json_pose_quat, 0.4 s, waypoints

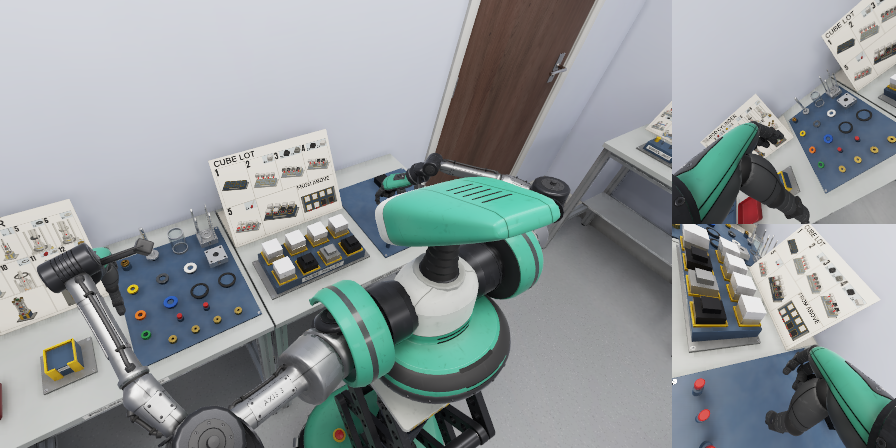R 495 -261 101, 0 0 -100, 76 65 0, 39, tips 15 10 124, 16 84 125, 7 43 74, -10 40 66, -22 39 60. L 369 565 332, -1 0 -100, -100 1 1, 96, tips 15 12 123, 21 -106 124, 4 -106 125, -13 -107 122, -28 -104 102. Base. Camera -225 442 1017, 57 -39 -72, -51 -86 6
{"right": {"position": [0.495, -0.261, 0.101], "rotation": [0.001, 0.419, 0.908, -0.001], "gripper": 0.039, "thumb": [0.015, 0.010, 0.124], "index": [0.016, 0.084, 0.125], "middle": [0.007, 0.043, 0.074], "ring": [-0.010, 0.040, 0.066], "little": [-0.022, 0.039, 0.060]}, "left": {"position": [0.369, 0.565, 0.332], "rotation": [0.002, 0.705, -0.709, -0.003], "gripper": 0.096, "thumb": [0.015, 0.012, 0.123], "index": [0.021, -0.106, 0.124], "middle": [0.004, -0.106, 0.125], "ring": [-0.013, -0.107, 0.122], "little": [-0.028, -0.104, 0.102]}, "base": [0.000, 0.000, 0.000]}

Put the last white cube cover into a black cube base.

{"right": {"position": [0.518, -0.409, 0.088], "rotation": [0.002, 0.308, 0.951, -0.001], "middle": [0.007, 0.043, 0.075], "ring": [-0.010, 0.040, 0.065], "little": [-0.021, 0.039, 0.060]}}
